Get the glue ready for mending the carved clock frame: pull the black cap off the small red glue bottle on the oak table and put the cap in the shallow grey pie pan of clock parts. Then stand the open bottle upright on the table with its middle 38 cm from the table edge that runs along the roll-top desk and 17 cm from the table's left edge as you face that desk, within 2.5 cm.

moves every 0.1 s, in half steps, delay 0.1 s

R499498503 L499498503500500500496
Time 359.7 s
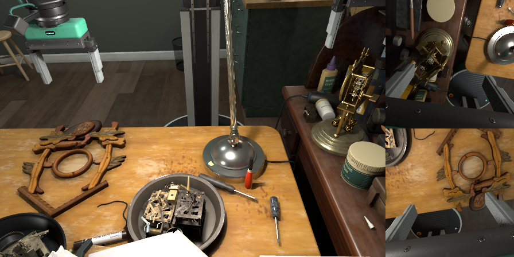C538 R431569387500600500400500502110e374511461 L586556393500600500400500502110e626532471

R514500495494496499500 L492500488501498502500e495488482
R536502482485492496500 L483500465503496501491e490470461
R562506477477488494500 L472502442506492501500e479454437
R578506476471484493487 L460506423508488502489e466444422
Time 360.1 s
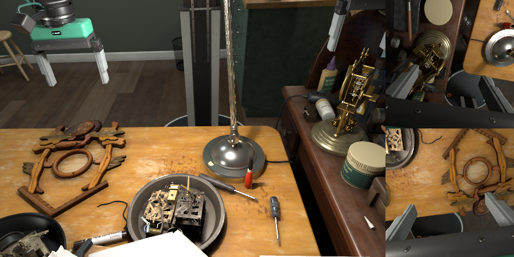C538 R437570383503600491400502497110e376513460 L582557386499600502400499499097e624526464

R590506482468482493500 L449508416509486503500e441450414
R594506489467482491477 L444506415511484505484e415466415
R597506496467482491500 L433510420513480505500e395474417
R598506501469482490489 L425514426516476506481
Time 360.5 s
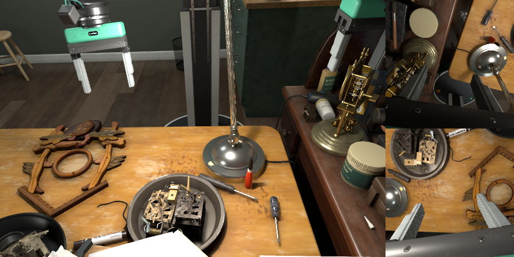C538 R454571380509596472401505485086e380517459 L573559370496599510401497489070e614519451

R597506504469482490500 L417516443519474506500
R594506503467482491489 L409518463519472506493
R588508505468482493500 L409522487519470506500
R584506503468482493489 L412522507520470508500
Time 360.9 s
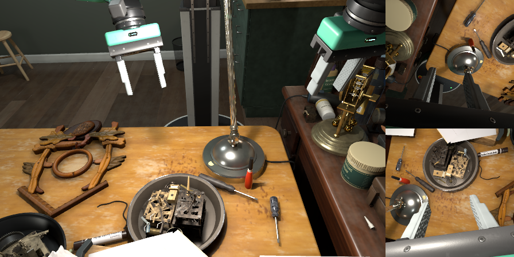C538 R477573380521585451405506469064e387526459 L553564358487596524406496466044e585513435

R578506500467482491500e528530502 L418522522522470507500
R570506496467482491497 L419522531522470507500
R555506489467482491500 L426522529520472508500
R544508482467482491500 L435518525519476506500
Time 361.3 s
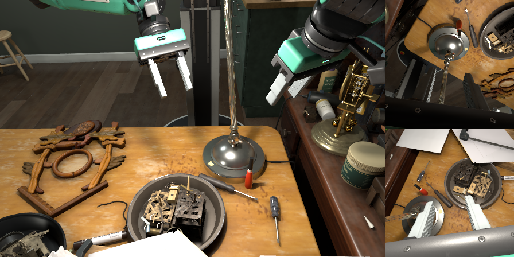C538 R492575379533570437411502455050e393532460 L536569363476590535416498446044e573515434

R526506485477486494500 L455508516512484504500
R510502493489494498500
L499498506500498500500
hold
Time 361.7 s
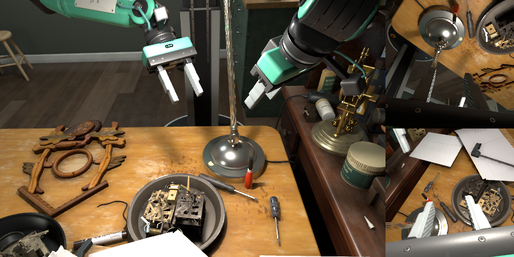C538 R495576376539562432413499450050e394535462 L530570364472588539420500440044e569515434

hold
hold
hold
R499498503 L500494507
hold
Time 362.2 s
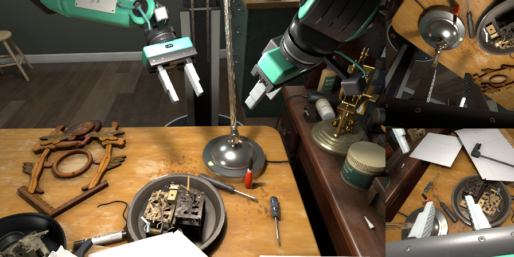C538 R495576376539562432413499450050e394535462 L530570365472588538420500440044e570515434

R501498504
hold
hold
L501498504
R501504502 L501504504
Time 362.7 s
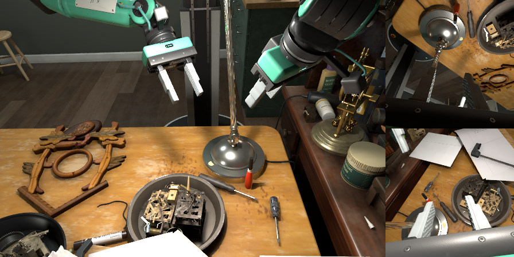C538 R495576377539562432413499450050e394535462 L530570365472588538420500440044e570516434

R501516502e502514496 L501516504e495508496
R499530503e501530494 L501530504e497526495
R499544503e501544497 L502542503e495538496
R500550500e504548499 L501550502e488538496
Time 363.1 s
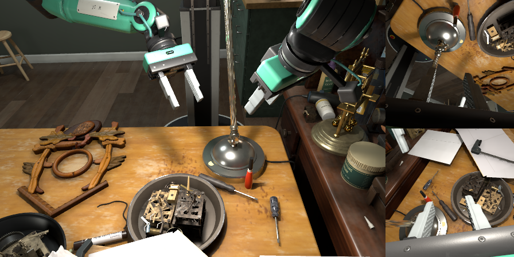C538 R495581377539562432413499450050e394538462 L530575365472588538420500440044e571519434

R501552502e506550501 L501552504e486540497
R499550503e504546499 L499548506e488538496
R501544504e503542498 L501542504e491536497
R501540502e503542498 L501540504e491536497
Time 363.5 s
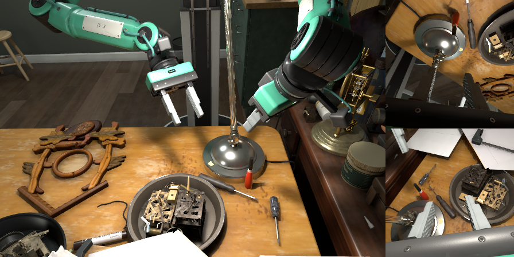C538 R495593377539562432413499450050e394551462 L530587365472588538420500440044e570531434

R501538502e503542498 L501538504e492536496
R501542502e502542499 L501540504e492536496
R499542503e502542499 L501540504e492536496
R499540503e502542499 L501540504e491534497
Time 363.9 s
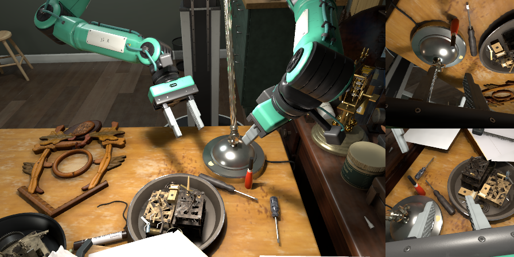C538 R495602377539562432413499450050e394560462 L530596365472588538420500440044e570540434

R499538503e502540499 L501538504e491534497
R501534502e502538496 L499534503e492534496
R501524502e500534493 L499524503e495532496
R501512502 L502510503
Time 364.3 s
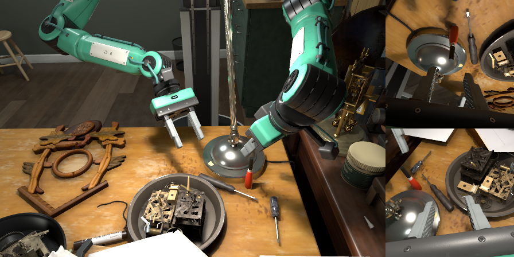C538 R495609377539562432413500450050e394566462 L530603365472588538420500440044e570547434

hold
hold
L499500506
hold
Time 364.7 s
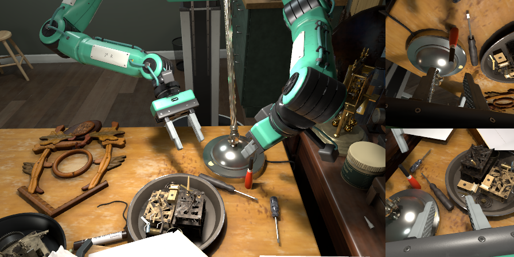C538 R495610377539562432413499450050e394569462 L530604365472588538420500440044e570550434

L499500503500500500494
L501508504
L499520506500500500493
L498534508
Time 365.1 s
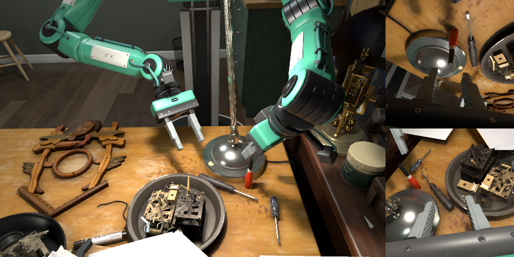C538 R495610377539562432413499450050e394569462 L530606365472588539420500440031e570550434

L497540507498498501496
L497536507
L497528507
L497514507
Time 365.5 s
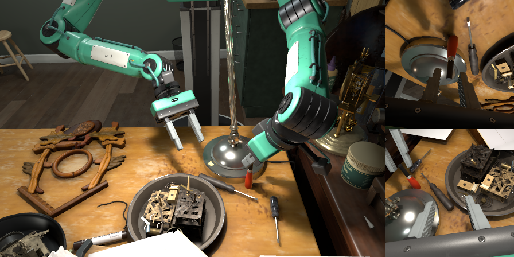C538 R495610377539562432413499450050e394569462 L530614366471588538420500440027e567552435

L501504504500500500500
hold
L501496504500500500473
hold
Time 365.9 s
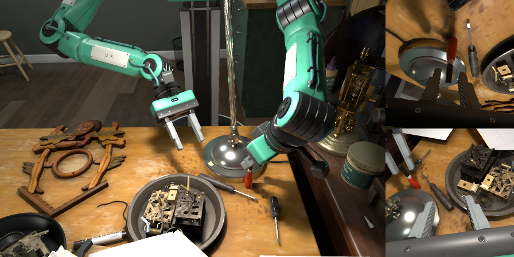C538 R495610377539562432413499450050e394569462 L530615366471588538420500440026e567551435

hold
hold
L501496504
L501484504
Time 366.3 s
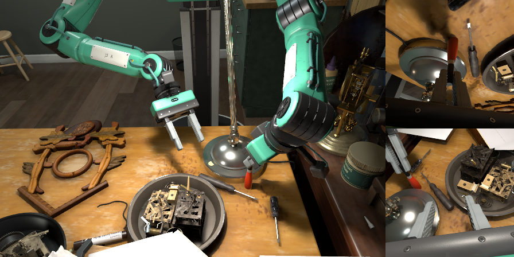C538 R495610377539562432413499450050e394569462 L529615366471588538420500440009e567551435

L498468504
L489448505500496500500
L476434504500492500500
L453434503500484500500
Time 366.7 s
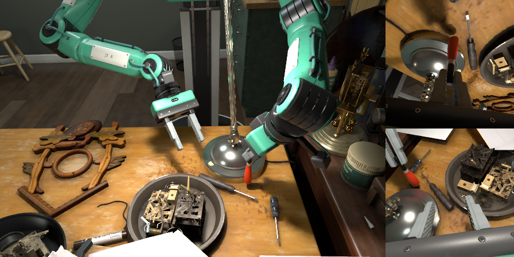C538 R495610377539562432413499450050e394569462 L527606366470588537422500438011e570552435

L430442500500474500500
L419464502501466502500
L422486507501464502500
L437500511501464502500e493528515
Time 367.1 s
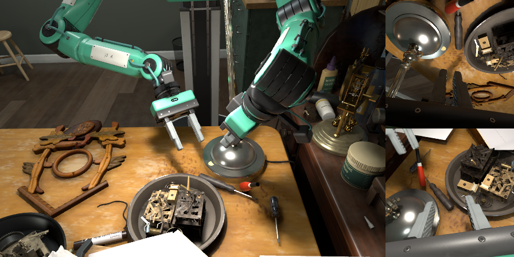C538 R495610377539562432413500450050e394569462 L512598366463588530438500422011e566555436

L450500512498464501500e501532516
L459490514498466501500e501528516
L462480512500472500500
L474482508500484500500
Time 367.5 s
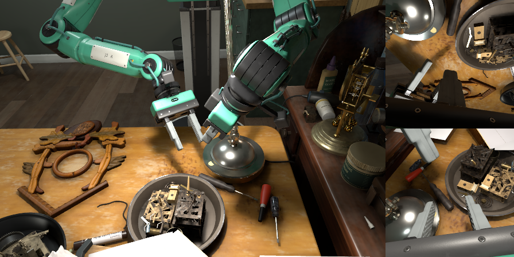C538 R495610377539562432413499450050e394569462 L502596368457588520458500409000e567561440

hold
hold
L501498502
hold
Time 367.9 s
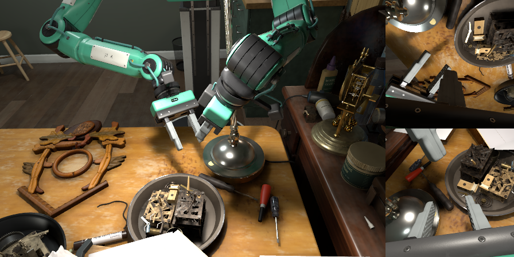C538 R495610377539562432413499450050e394569462 L500596368456588519460500408000e566561440

hold
L518508495494510499500
L534516486489522495500
L493492507503494501500
L474482515
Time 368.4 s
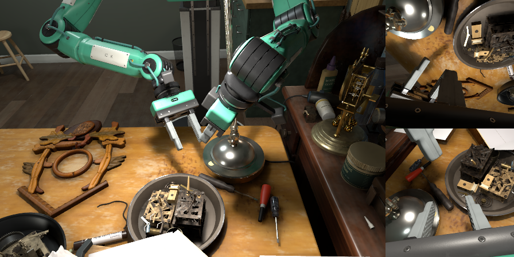C538 R495610377539562432413499450050e394569462 L504598366459589519453497412000e567561440

hold
hold
hold
L519508492494512499514
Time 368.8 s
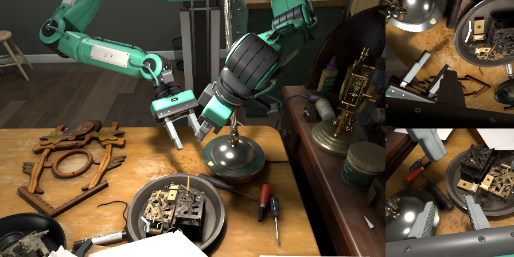C538 R495610377539562432413499450050e394569462 L500596368456588519460500408000e566561440

L536516485489522495512
L544522479485530493500
L544524479484532494500
L546528478484532494500
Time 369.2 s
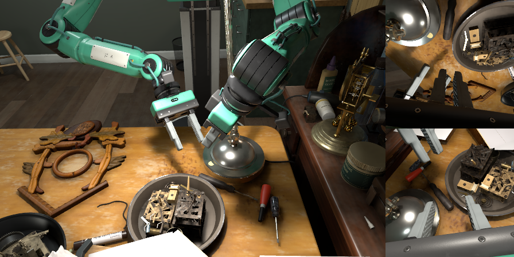C538 R495610377539562432413499450050e394569462 L507599364462591519445495416012e568558438

L546530478484532491505
L542526481484532491500
L536526482483532492504
L535526483483532492500
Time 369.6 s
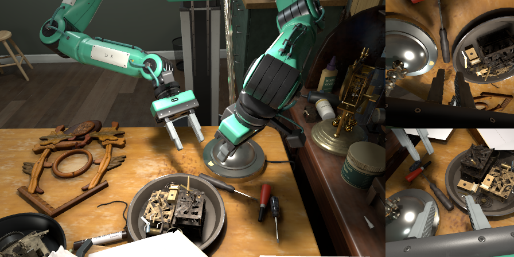C538 R495610377539562432413499450050e394569462 L516606360471594516427489432019e569555437

L535526483483532492500
L532526483484532494500
L530526484485532493500
L526524485484532491500
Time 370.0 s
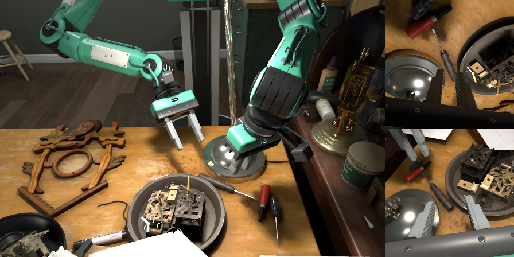C538 R495610377539562432413499450050e394569462 L523612355479597511413486453019e569554436

L523524484483532492500
L523524484484532494500
L525522483484532494500
L522520482483532492500
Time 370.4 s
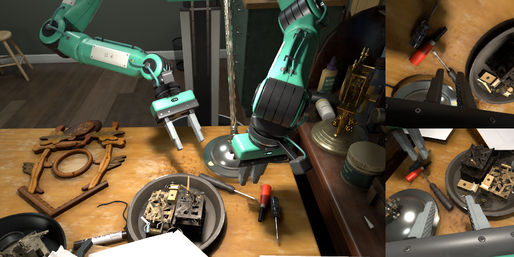C538 R495610377539562432413499450050e394569462 L528618351486599504404487477019e569554436

L520520484484532491500
L516518484485532493500
L515514483484532494500
L513514484483532492500
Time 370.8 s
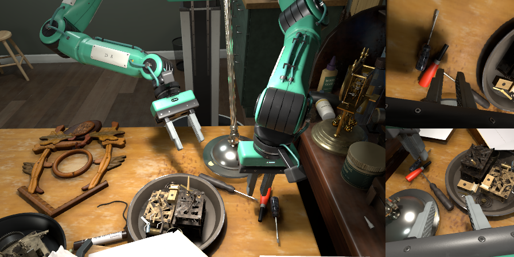C538 R495610377539562432413499450050e394569462 L532622347491599495400491501019e570555437

L512512482483532492500
L509510482484532494500
L510508483485530493500
L506502491489520495500
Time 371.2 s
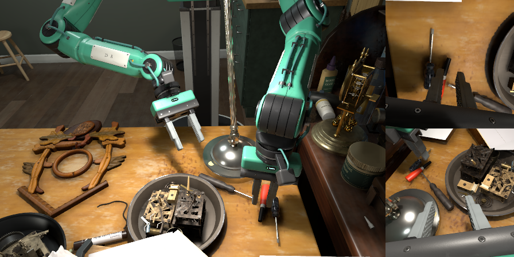C538 R495610377539562432413499450050e394569462 L534625343493599487403497523019e571555437

L502498499
hold
hold
L499510503504500499500
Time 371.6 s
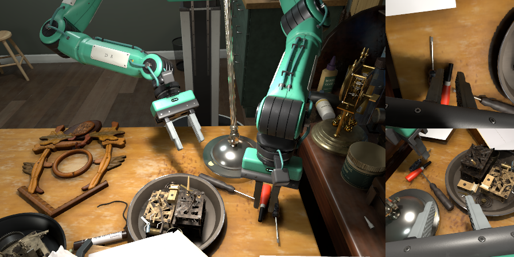C538 R495610377539562432413499450050e394569462 L534626342494598483405500531019e571556437

L499522506506500498503
L498530508508502497500
L501536509508502497496
L500530507
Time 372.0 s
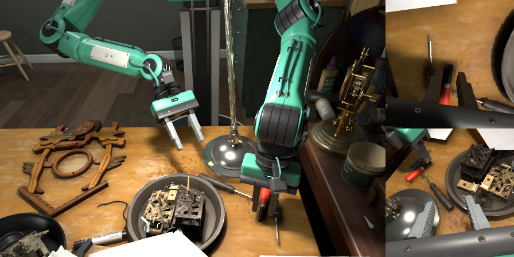C538 R495610377539562432413499450050e394569462 L534631342495599487405500532022e562553436

L500518507
L502506506
hold
hold
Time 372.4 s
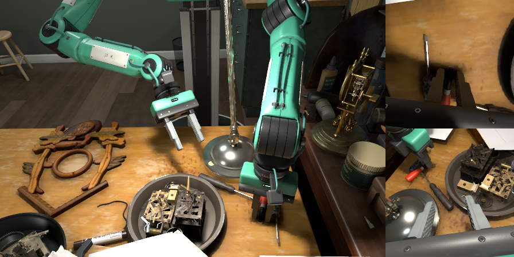C538 R495610377539562432413499450050e394569462 L534635342496599489405500532018e557551435

L503496508500500500482
hold
hold
L502496506
